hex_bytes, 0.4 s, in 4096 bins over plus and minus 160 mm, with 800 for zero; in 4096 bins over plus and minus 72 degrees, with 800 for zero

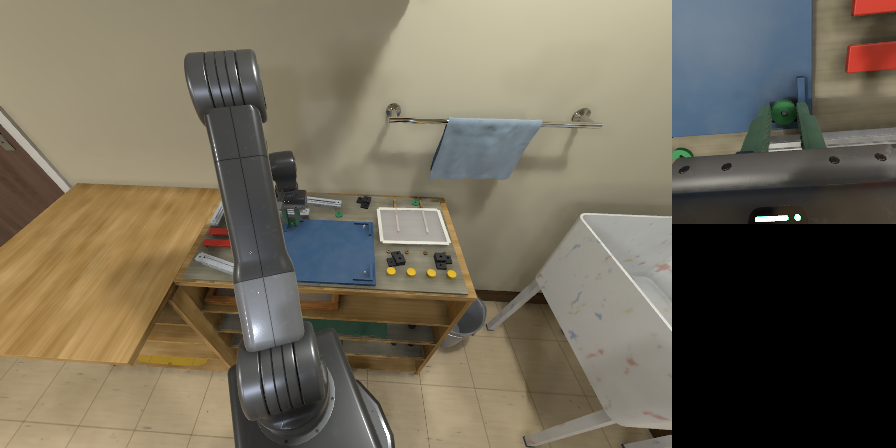R -151 660 656, 0 100 0, -100 0 6, 27. Base. Camera 1486, 0 72 69, 100 0 0

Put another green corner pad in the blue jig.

8067FE81C8077FD801FFF800800800
